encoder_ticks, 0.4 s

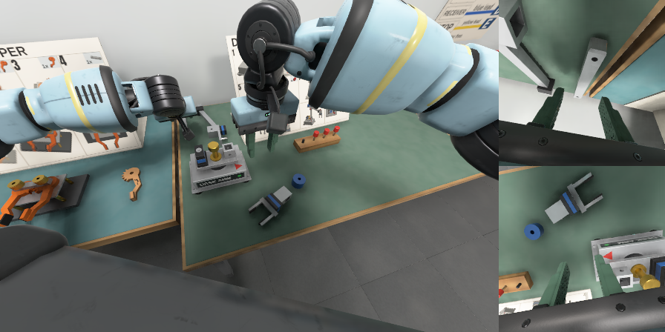R joints 132 6 -83 87 -82 98 50, 483 39 126, 0 0 -100, -52 85 0, 38. L joints 125 50 -98 103 44 -80 -90, 652 340 54, 61 36 -71, -51 86 0, 52. Torso joints 307. Base. Head 11 52. Camera 219 14 398, 61 12 -79, 19 -98 0
3544,2116,1099,3035,1112,3162,2622,38,3465,2619,937,3215,2548,1137,1020,52,307,0,0,2048,2174,2638

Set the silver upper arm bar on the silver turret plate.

3544,2116,1099,3035,1112,3162,2622,38,3441,2605,933,3156,2534,1182,1005,36,307,0,0,2048,2173,2638
